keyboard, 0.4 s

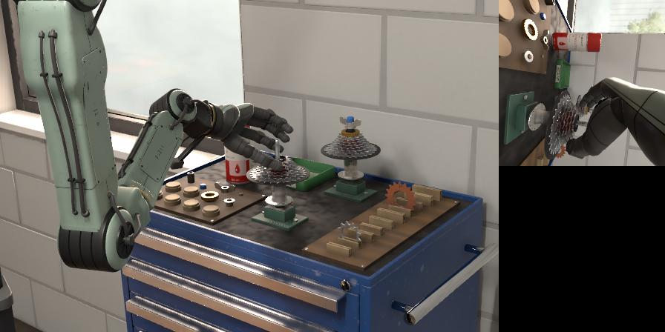R 32 519 1558, 82 56 -2, 10 -12 99, 82, tips 19 9 149, 27 103 150, 5 116 150, -16 116 145. Base. Camera 656, -2 33 94, 100 5 0

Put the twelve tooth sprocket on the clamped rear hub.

> r5 x9 thumb -1 5 0 index 0 -4 0 middle 0 -7 0 ring 0 -7 0
